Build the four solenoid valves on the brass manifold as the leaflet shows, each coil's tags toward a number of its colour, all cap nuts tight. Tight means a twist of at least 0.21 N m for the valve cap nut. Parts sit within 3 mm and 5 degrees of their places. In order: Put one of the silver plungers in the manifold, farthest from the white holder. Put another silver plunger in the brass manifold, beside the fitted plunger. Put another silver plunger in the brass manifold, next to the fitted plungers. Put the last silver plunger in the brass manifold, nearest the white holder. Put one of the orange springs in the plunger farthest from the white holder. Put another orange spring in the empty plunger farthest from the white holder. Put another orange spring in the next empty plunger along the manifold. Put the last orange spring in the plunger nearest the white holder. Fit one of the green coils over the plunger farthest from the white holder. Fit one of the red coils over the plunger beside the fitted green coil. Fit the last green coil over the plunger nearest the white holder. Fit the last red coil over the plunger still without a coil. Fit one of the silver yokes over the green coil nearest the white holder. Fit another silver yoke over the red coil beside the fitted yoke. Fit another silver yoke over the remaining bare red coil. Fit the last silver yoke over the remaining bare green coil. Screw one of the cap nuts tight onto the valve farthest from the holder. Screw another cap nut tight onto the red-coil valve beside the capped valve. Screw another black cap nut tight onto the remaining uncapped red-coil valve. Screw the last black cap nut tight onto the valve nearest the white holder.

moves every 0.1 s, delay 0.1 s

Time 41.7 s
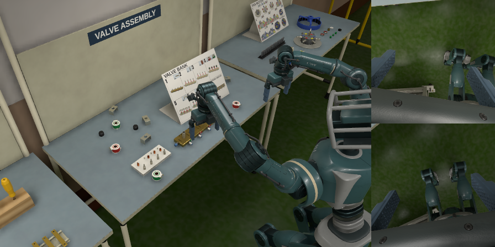C541 R603725556500600501587500550110e674689539 L519732501499600500586501550110e552697437

hold
R500497500 L500497500
R500491500e500491500 L500491500e500491500
R500483500e500482500 L500482500e500482500
R500476500e499478500 L500476500e500477501
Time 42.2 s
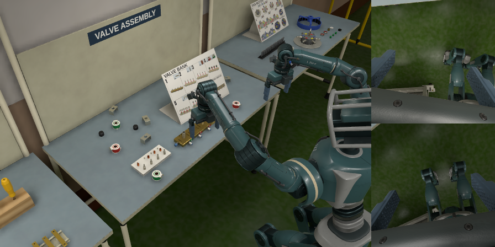C541 R603721556500600501587500550110e673685539 L519728501499600500586501550110e552694437

R500473500e498479499 L500474500e501477502
R500477500e499479500 L500477500e501478501
R500480500e500479500 L500480500e500480500
R500483500e501479501 L500483500e499481498
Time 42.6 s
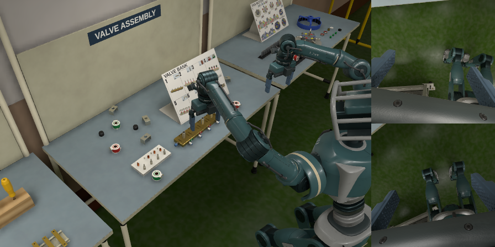C541 R603711556500600501587500550110e673678539 L519718501499600500586501550110e553686437

R500490500e502483501 L500490500e498486498
hold
hold
R500500500
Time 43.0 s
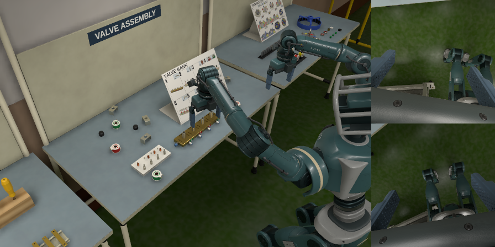C541 R603708556500600501587500550110e674671539 L519715501499600500586501550110e552680437

hold
hold
hold
R498501499499501501500
R495503496497502502500
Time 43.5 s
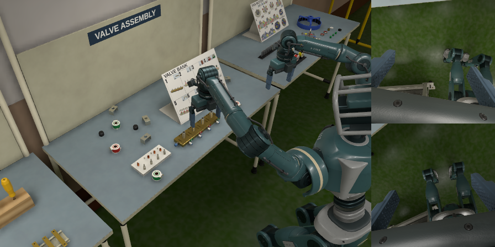C541 R602708555499600500587501549110e674672539 L519715501499600500586501550110e552680437

R492505493495504504500
R489506491492506506500
R486506488490508507500
R483506485487510507500
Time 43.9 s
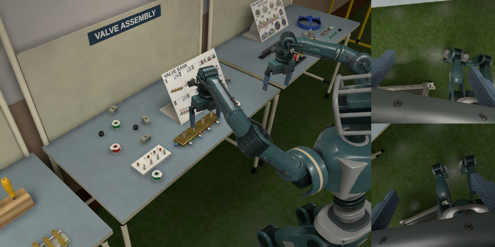C541 R598710551491599490590513541110e674673542 L519715501499600500586501550110e552680437

R480506482484512508500
R478504479481514508500
R477500477478517508500
R476497475475519507500
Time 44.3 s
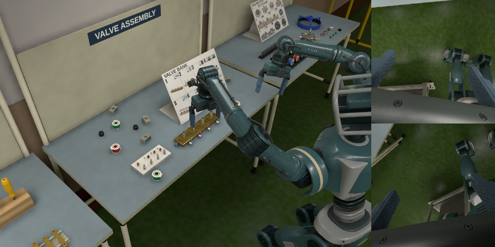C541 R588712543475591467594531515110e675676548 L519715501499600500586501550110e552680437

R475493475471521506500
R474488476467524504500
R474483479463525501500
R474478483459526498500
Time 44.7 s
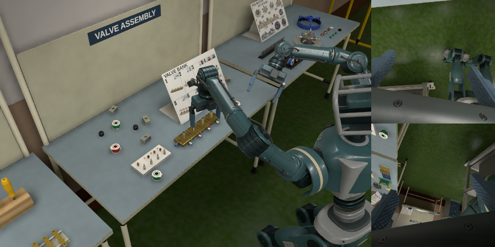C541 R578708533456570444590534473110e676679553 L519715501499600500586501550110e552680437

R475474490455527495500
R476471497451527491500
R478470507448527488500
R479473516444526484500
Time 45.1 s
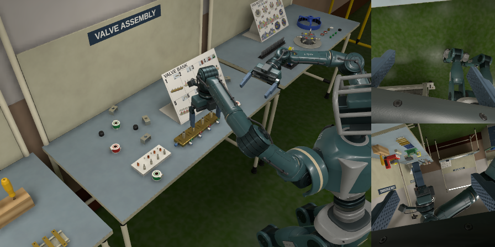C541 R566696531432525431566481427110e679687563 L519715501499600500586501550110e552680437

R482477525441524482500
R484485534438523479500
R486494541436521477500
R489506545434519476500
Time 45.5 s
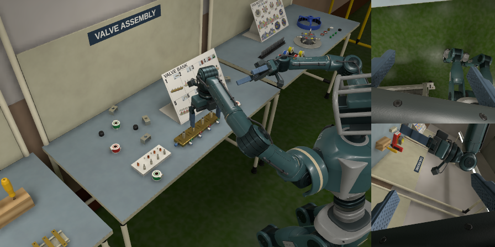C541 R559689544413493452526410465110e682695570 L519715501499600500586501550110e552680437

R493519546433518475500
R497531544432517474500
R502542540432516473500
R508553535433517473500e512525514
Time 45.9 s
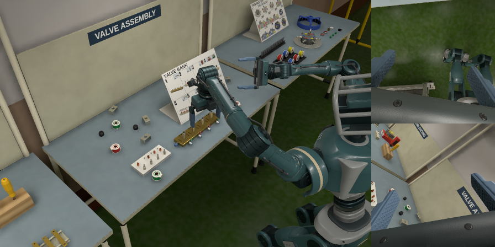C541 R558701563401497485493421560110e687705577 L519715501499600500586501550110e552680437

R514560530437518472500e512526513
R519561526444520472500
R524560521454520473500e511518507
R528554520464521475500e510517506
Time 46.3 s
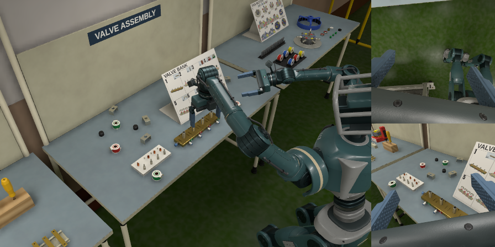C541 R564724574404528501498489599110e691713581 L519715501499600500586501550110e552680437

R532549521471521475500e509515505
R535543521476521476500e507513504
R537540520480520477500e507514504
R538536518483519478500e506513503
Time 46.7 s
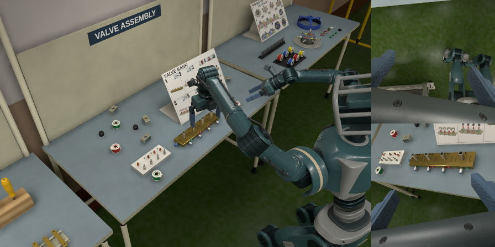C541 R579745583422562510532527591110e695720583 L519715501499600500586501550110e552680437

R540532516485519479500e504511502
R541528513487519479500e505511502
R542525510488518480500e505511502
R541521508489517481500e505509501
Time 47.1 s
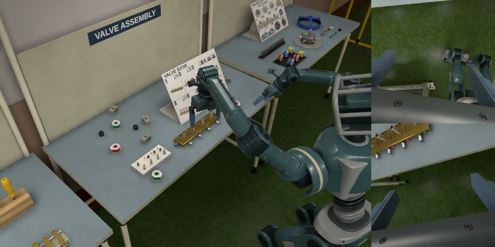C541 R599759589451587511568530567110e699727585 L519715501499600500586501550110e552680437

R539518506491516483500e505508501
R537514505492514484500e505508501
R535511503493513485500e505508501
R532509502494511486500e502509501
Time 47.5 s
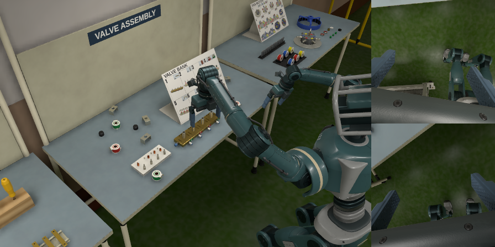C541 R615766591475597507587519546110e702731585 L519715501499600500586501550110e552681437

R529507501495510487500e503506500
R526506501496509489500e503505500 Le501502501
R522503501497507490500e503504500 L500500500
R518501500497506492500e502501500
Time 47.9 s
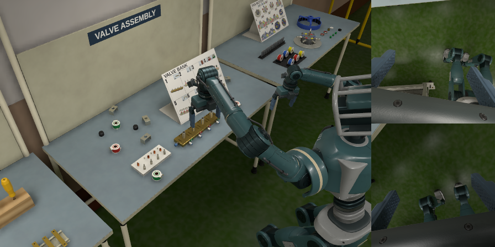C541 R627768591493600502594506533110e703733585 L519715501499600500586501550110e552681437

R514502500498505494500e501504500 Le499499499
R509501500499503496500
R506501500499501497500
hold
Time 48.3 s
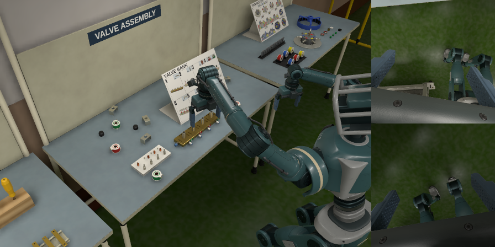C541 R631769591500600500596500528110e704734585 L519715501499600500586501550110e552680437

R500500500
hold
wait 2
B501501501
B502504504
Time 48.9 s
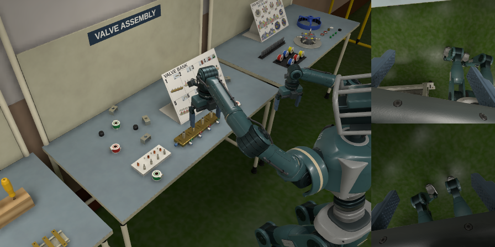C541 R631769591500600500596500528110e703734586 L519715501499600500586501550110e552680437

B504509508
B506513512
B509516515
B510519517
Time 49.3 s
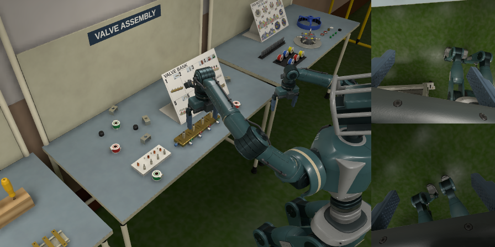C541 R625769590500600500595500530110e697734586 L515715498499600500585501552110e549680434

B512523520
B513526524
B514529527
B515531528
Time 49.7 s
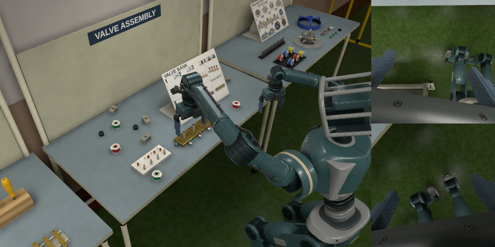C541 R607769587500600500593500536110e679734588 L502715488499600500582501557110e541680427

B517533530
B518535532
B518536533
B518538535
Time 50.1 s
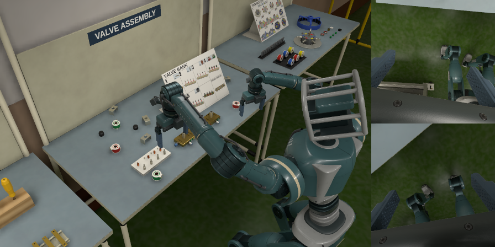C541 R577769580500600500589500545110e645734587 L483715470499600500576501566110e526680411

B519539536
B519539536
B519539535
B519539535
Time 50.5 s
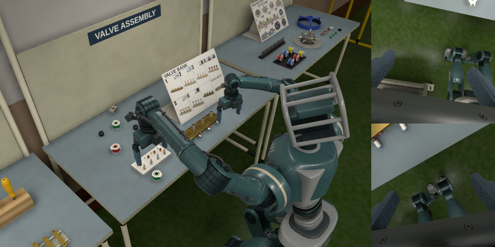C541 R546769568500600500584500555110e613734583 L465715449499600500568501573110e514680395

B519538534
B518537534
B517535532
B516533531
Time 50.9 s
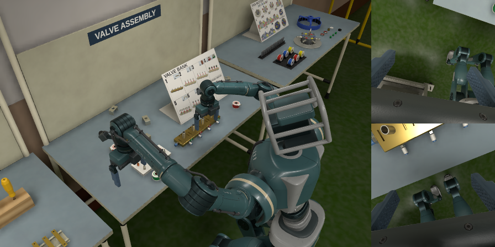C541 R518769554500600500578500563110e583734576 L449715428499600500560501580110e504680379

B516531528
B515528526
B513526523
B511522521
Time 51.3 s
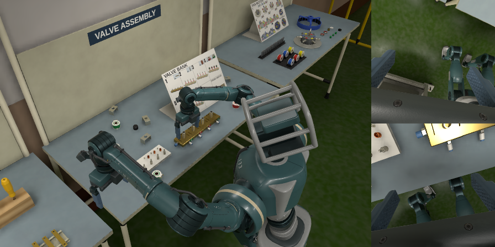C541 R499769542500600500573500569110e566734570 L440715411499600500554501584110e499680369

B510519518
B508516515
B506512511
B504508508
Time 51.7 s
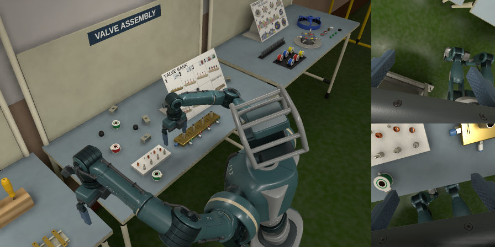C541 R484769532500600500568500573110e548734563 L433715397499600500549500587110e495680358

B503505504
hold
hold
hold
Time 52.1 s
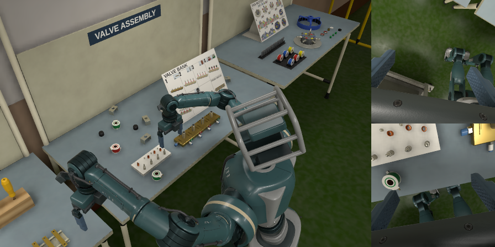C541 R482769530500600500568500574110e546734562 L432715395499600500548501588110e494680357

hold
hold
R496506503500500500460e500498500
R491514508500500500460e499496499
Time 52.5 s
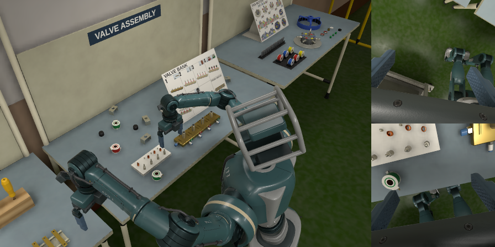C541 R482769530500600500568500574110e546734562 L432715395499600500548501588110e494680357

R483526514500500500460e497502498
R478534517500500500460
R481533514500500500460
R487527510500500501460
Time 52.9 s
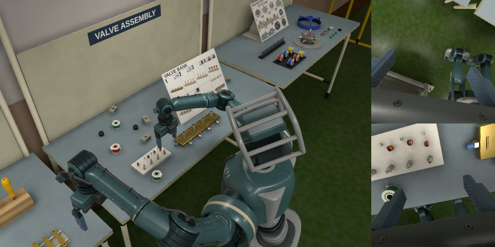C541 R474781536501600500568500574079e544737561 L432715395499600500548501588110e494681357

R493515505500500501460
R498507501500500500460
R500502500500500500466
hold
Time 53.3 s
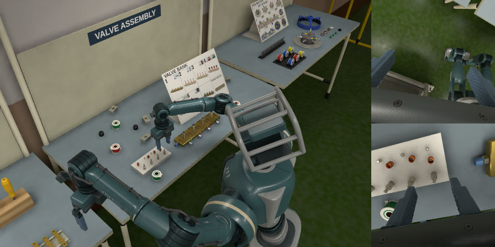C541 R472787538500600500568500574048e543739560 L432715395499600500548501588110e494681357

hold
hold
R501509500
R501518500
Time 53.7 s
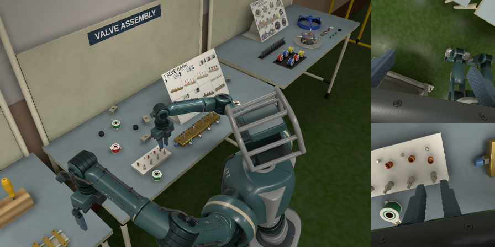C541 R472788538500600500568500574023e543740560 L432715395499600500548501588110e494681357

R501517500
R501509500501500500491
R500505500
hold
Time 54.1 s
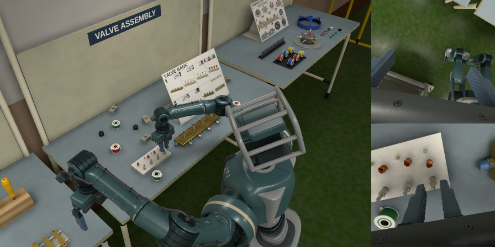C541 R472794538500600501568499574017e544742560 L432715395499600500548501588110e494681357

hold
R500500500500500500487
hold
hold
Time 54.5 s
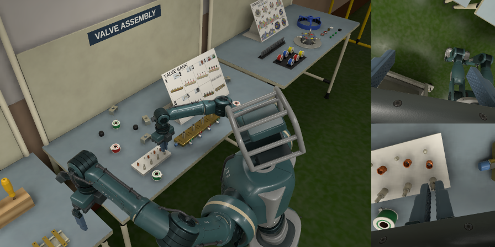C541 R472794538500600501568499574006e543742560 L432715395499600500548501588110e494681357

hold
hold
hold
R500489500
R502478501
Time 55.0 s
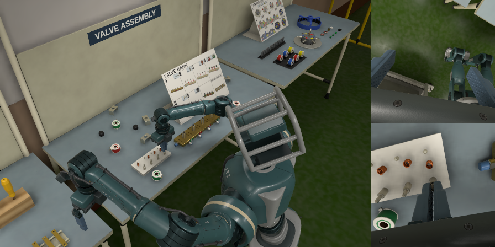C541 R472792538500600501568499574005e543742560 L432715395499600500548501588110e494681357

R508467508
R516462517e516481511
R528471530e530486518
R537484541e541494521
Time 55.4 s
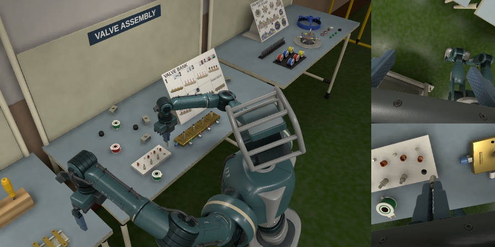C541 R477779543500600501568500574005e547737563 L432715395499600500548501588110e494680357

R542493546499501500500e548499521
R543495546e549499517
R543497546e547499513
R542497546
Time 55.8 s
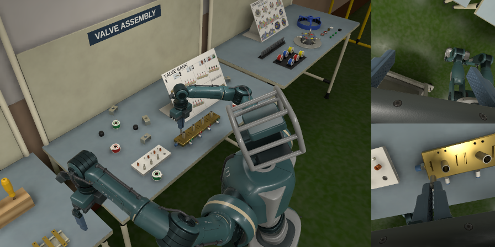C541 R498776565500600500568500573005e572735573 L432715395499600500548501588110e494680357

R542497546
R543497546
R543497546500501500500
R542497546
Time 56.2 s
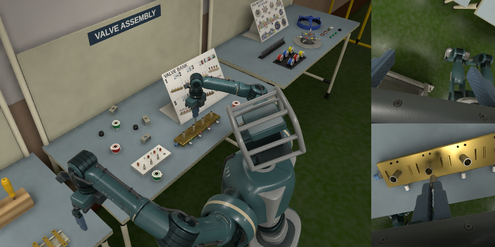C541 R515775583500600500568500573005e585735574 L432715395499600500548501588110e494680357

R542498546
R539499543
R531502534
R520505523
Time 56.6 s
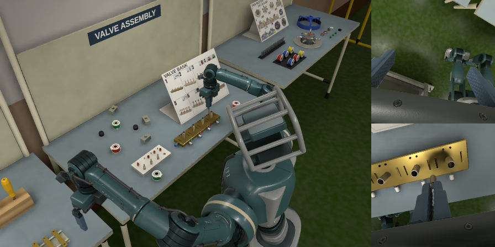C541 R534774603500600499569501573005e600735573 L432715395499600500548501588110e494680357

R510506511
R503504503
R500502500
hold
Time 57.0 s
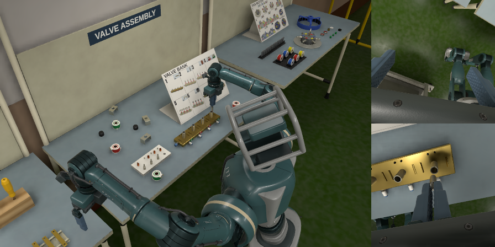C541 R536776606500600500569500573005e602736573 L432715395499600500548501588110e494680357

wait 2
R499502504
R498504507
R498504505
R499502502
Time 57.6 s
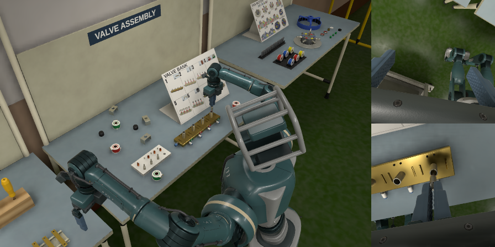C541 R536777608500600500569500573005e600736573 L432715395499600500548501588110e494680357

R500502500
R500505500
R500506500
R500505500
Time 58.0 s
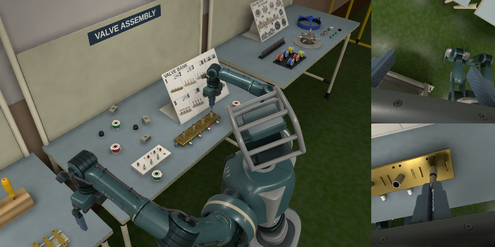C541 R536779608500600500569500573005e601736573 L432715395499600500548501588110e494680357

R500503500
R500502501500499500500
R500502501500493500500e501496500 Le501500500
R499502501500488500500
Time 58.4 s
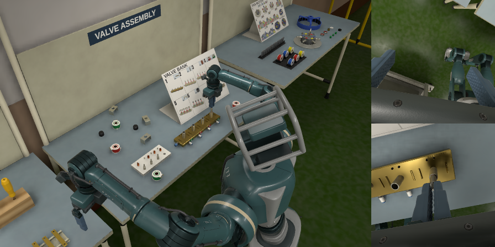C541 R536780608500600500567500574005e601736573 L432715395499600500548501588110e494680357

R499500500500497501500
R499500499500508500500
R501500499501502500500
R501500499500492500500
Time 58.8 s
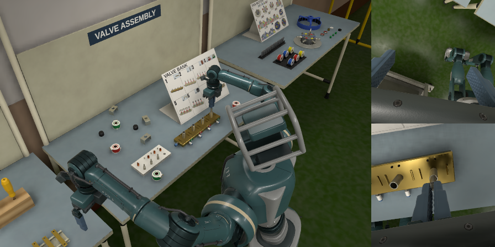C541 R535781608500600500566500575005e601736573 L432715395499600500548501588110e494680357

R501500500500498500500
R501501501500509500500
R500501501500510500500
R499502500
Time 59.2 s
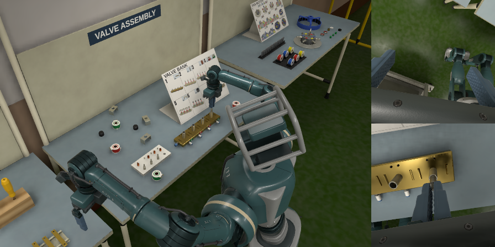C541 R536781608500600500568500574005e601736573 L432715395499600500548501588110e494680357

hold
hold
hold
R500509500
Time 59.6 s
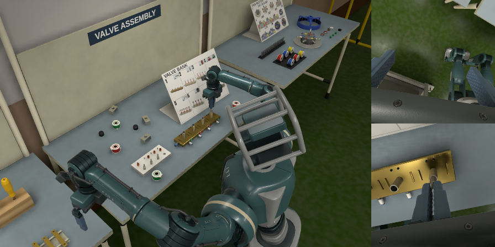C541 R536781608500600500569500572005e601736573 L432715395499600500548501588110e494680357

R500517500
R500518500
R500514500
R500509500
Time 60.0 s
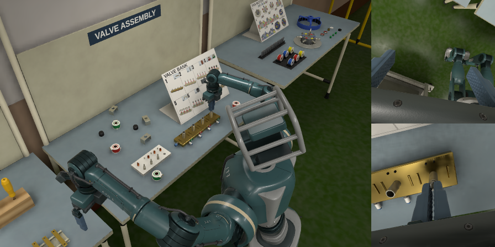C541 R536787608500600500569500572005e601737573 L432715395499600500548501588110e494680357

R500504500500500500514
hold
hold
hold
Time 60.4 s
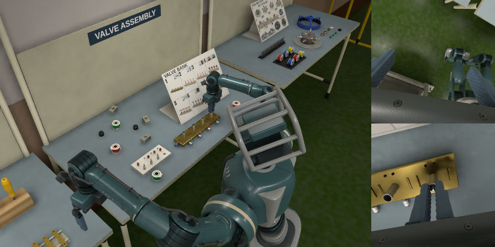C541 R536789608500600500569500572018e602738573 L432715395499600500548501588110e494680357

R500499500
R500493500
R497486497
R484486482
